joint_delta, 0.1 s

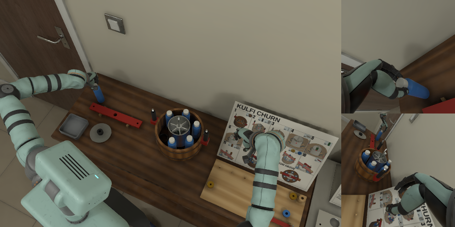R joints 72 60 -40 75 128 -93 -6, 585 -244 289, 0 1 -100, 48 88 1, 40, tips 12 13 105, 17 65 105, 3 65 105. L joints 75 95 -94 98 72 -48 84, 500 512 134, 0 0 -100, -87 -49 0, 22, tips 13 -20 105, 18 -57 106, 4 -54 106. Torso joints 266. Base. Camera 64 -359 1352, 38 33 -86, 61 -79 -4

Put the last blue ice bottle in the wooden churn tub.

R500500500500500500500501t500500500m500500500 L500500500500500500500483t500491498i500505498m500501498 B500500500
